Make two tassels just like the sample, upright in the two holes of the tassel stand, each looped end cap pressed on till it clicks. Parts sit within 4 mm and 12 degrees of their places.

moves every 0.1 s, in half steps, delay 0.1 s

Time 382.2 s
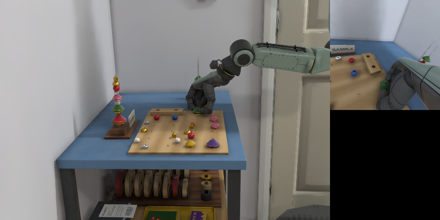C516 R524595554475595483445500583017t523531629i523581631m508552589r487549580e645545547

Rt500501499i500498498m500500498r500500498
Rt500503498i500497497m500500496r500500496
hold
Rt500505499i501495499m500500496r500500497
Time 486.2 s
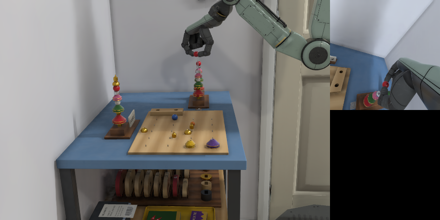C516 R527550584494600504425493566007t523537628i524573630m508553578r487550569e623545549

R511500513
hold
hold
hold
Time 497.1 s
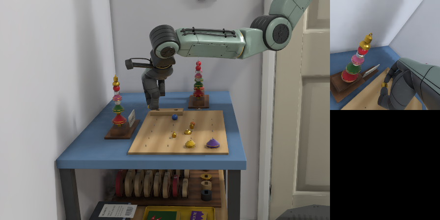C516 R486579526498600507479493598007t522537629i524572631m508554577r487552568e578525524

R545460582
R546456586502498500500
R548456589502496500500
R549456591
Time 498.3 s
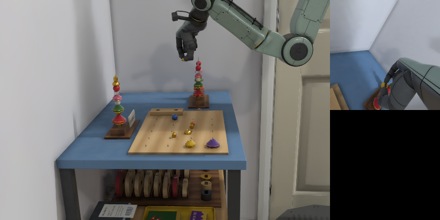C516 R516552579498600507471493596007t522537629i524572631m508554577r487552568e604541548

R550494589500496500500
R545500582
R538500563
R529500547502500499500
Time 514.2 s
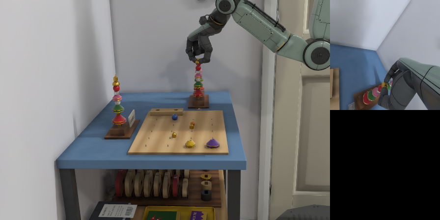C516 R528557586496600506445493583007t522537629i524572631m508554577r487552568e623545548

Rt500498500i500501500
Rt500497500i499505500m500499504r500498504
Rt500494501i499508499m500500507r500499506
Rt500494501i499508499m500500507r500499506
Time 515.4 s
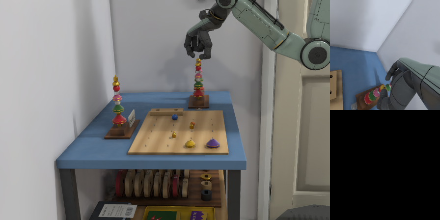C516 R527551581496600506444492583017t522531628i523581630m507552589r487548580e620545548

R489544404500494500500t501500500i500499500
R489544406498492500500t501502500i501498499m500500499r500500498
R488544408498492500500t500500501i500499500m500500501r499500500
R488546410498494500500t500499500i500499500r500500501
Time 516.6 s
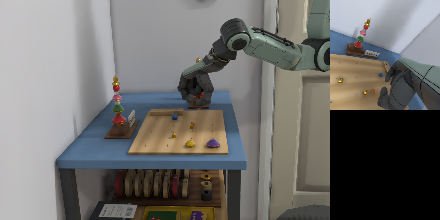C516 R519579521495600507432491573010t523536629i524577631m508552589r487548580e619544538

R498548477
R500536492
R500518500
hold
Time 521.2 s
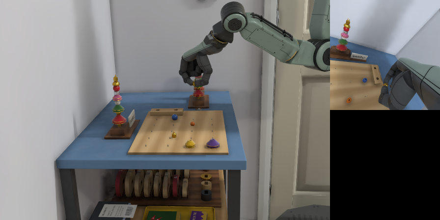C516 R521566543494600505431493572000t522541629i525568631m508552582r487550573e623545543

R514442590t501504498m500501497r500501497
R514450592
R515460597m500500498
R515470601r500500499
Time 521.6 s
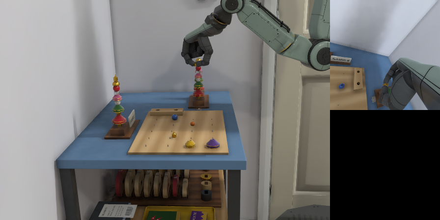C516 R524554564495600505431493572001t523541628i525568631m508554579r487551570e623545546

R516478605
R518486606
R518494606
R517498603
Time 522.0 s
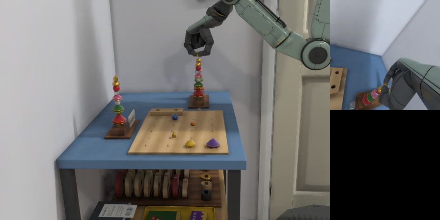C516 R528550587495600505431493572000t523541628i525568631m508553578r487551569e622545549

R515500597
R511500577
R510502556
R508502541
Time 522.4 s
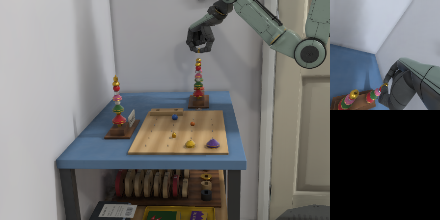C516 R531550606495600505431493572000t523541628i525568631m508553578r487551569e620544554

R507500531
R504500517
Ri500496498m500500499
Rt500502499i500497498m500500501r500500501
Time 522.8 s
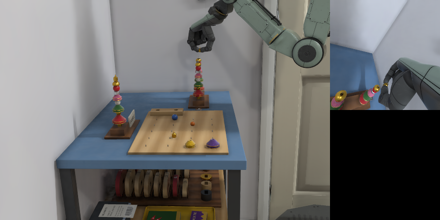C516 R532550612495600505431493572000t523541628i525568631m508553578r487551569e620544556

Rm500500502r500499502
Rm500500503r500499503
R497502497m500500503
R495504497
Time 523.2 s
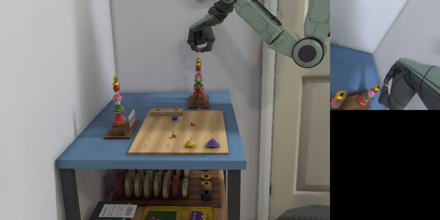C516 R532550612495600506431492572001t522540628i524568631m508553580r487550571e620544555

R493506496
R493506496
R495506497
R497506497
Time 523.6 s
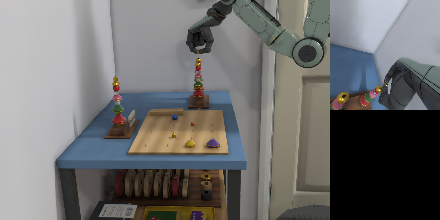C516 R531551611495600506431492572001t522540628i524568631m508553581r487550572e620544555

R499506498
R498506500
R500504500
R500504500
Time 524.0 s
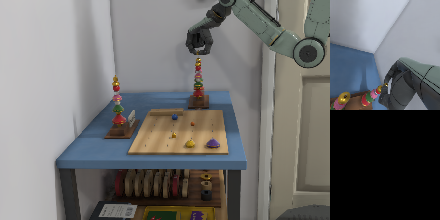C516 R530552611495600506431492572001t522540628i524568631m508553581r487550572e620544555

R500504500
R500504500
R500504500
R500504500
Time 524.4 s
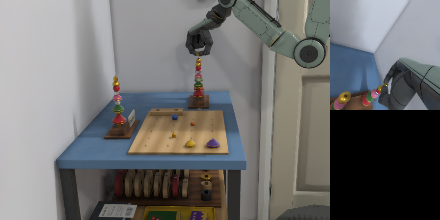C516 R530553611495600506431492572001t522540628i524568631m508553581r487550572e621544555

R500504500
R502504500
R502506500
R500506500
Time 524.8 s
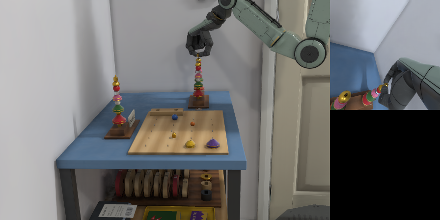C516 R530554611495600506431492572001t522540628i524568631m508553581r487550572e621544554

hold
R500504500
R500504500
R500504500
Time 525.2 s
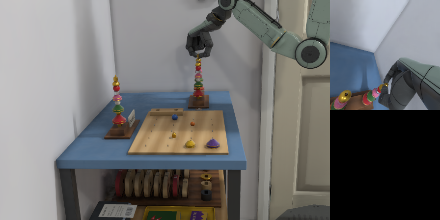C516 R530555611495600506431492572001t522540628i524568631m508553581r487550572e622545554

R500504500
R500504500
R500506500
Rt501504499
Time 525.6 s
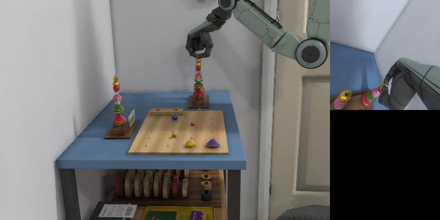C516 R530556611495600506431492572001t522541628i525568630m508553581r487550572e622545554

hold
Rt501504499i501496499m500500499r500501499
R500504500t501504499m500500497r500501498
Rr500501497
Rm500500497
R500500498
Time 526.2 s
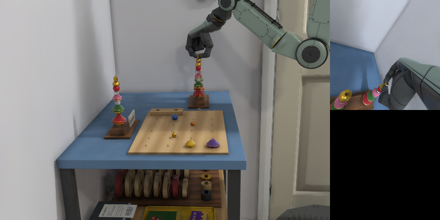C516 R530556611495600506431492572000t523541628i525568631m508553579r487551570e622545554

R500498498
R500496500
R500492502
R500490500t501503500i500497499m500500501r500500501
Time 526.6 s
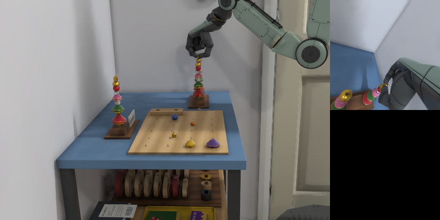C516 R530555610495600506431492572001t523541628i525568631m508553577r487551569e622545554

R500492500m500500503r500499502
R500492500t500503499m500500504r500499503
hold
R500496500
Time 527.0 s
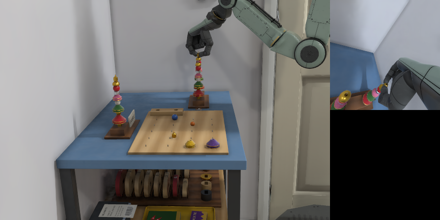C516 R530554610495600506431492572001t523541629i524568631m508553580r487550571e621544554

hold
hold
hold
R500504500
R500506500
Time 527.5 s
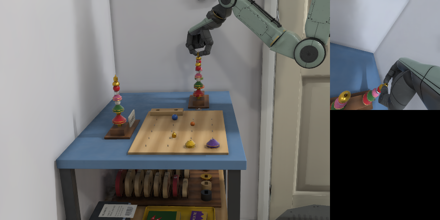C516 R530553610495600506431492572001t522541629i524568631m508553581r487550572e621544554

R500508500
R500508500t500502499i500498499m500500501r500500501
R500508500t500501500i500499500
Rt500499500i500501500m500500499r500500499
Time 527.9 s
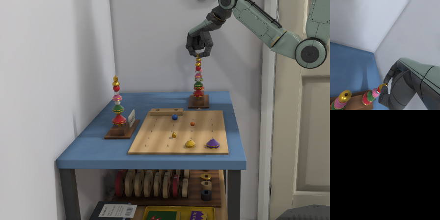C516 R530555611495600506431492572001t522540629i524568632m508553581r487550572e622545554

R500504500m500500499r500500499
Rt500499500i500501500
Rt500499500i500501500
Rt500496500i499503500
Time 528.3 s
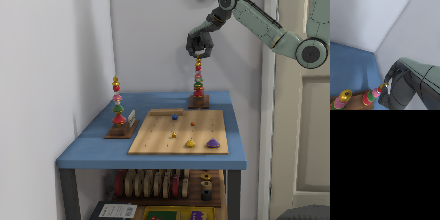C516 R530556611495600506431492572003t522539629i524569632m508553581r487550572e622545554

Rt500493500i499508499m500500503r500499503
Rt500493500i499509499m500499506r500499505
Rt500497500m500499506r500499506
R500498500m500500505r500499505
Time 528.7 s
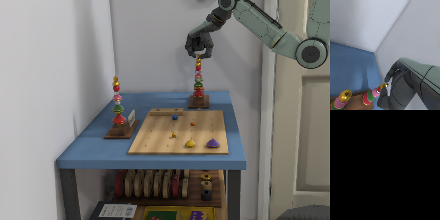C516 R530556611495600506431492572013t522533629i523577631m508553584r487549574e622545554

R502484500t500501500
R500468498m500500502
R496452483
R491446463t500502500i500498500m500500501
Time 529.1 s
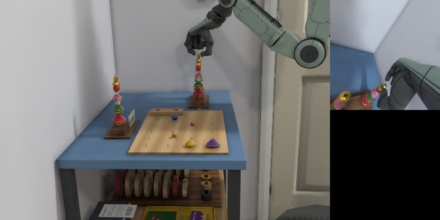C516 R530552610495600506431492572014t522533629i523580631m508552589r487548579e620544555

R484464434500498500500t500501499i500498499
R480488410t501504498i501496498m500500498r500501498
R480504400499498498500t500502500i500498500m500500501r500500501
R480510400t500501500i500499500m500501500r500501500
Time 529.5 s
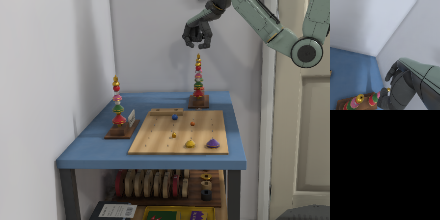C516 R527545597494600506431492572011t522535628i523577630m508552589r487548579e617544553

R480518402498496500500t500499501i500500501m500500501r500500501
R477526403t500499500i500499500
R476534407t500500501i500500501
R476540409498498500500t500501500
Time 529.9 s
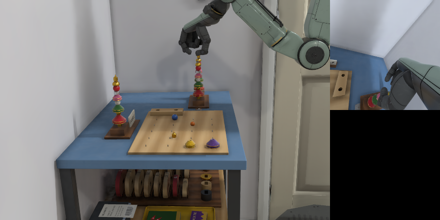C516 R524548578495600506429492570010t522536629i524577630m508552589r487549579e618544548

R478540408498496500500
R478538408
R478540408
R476540409498496501500i500500499
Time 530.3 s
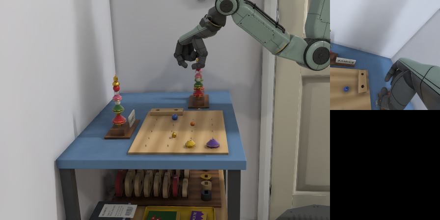C516 R519556557495600506428492569009t522536629i524577631m508552589r487549579e619544544

R476540409
R476540409
R476540409500498500500
R476540409
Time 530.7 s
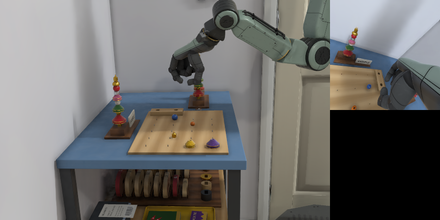C516 R513566534495600506427492568009t522536629i524577630m508552589r487549579e615544540

R476540407498496500500
R477538405
R480538408
R482538415498498501500
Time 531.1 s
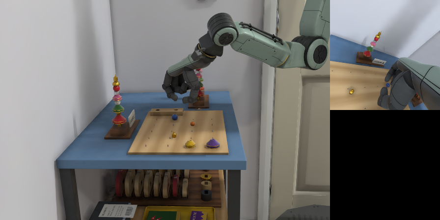C516 R507575514495600506426492567009t522536629i524577630m508552589r487549579e609541532

R486542434
R491546456
R495544478
R500536494
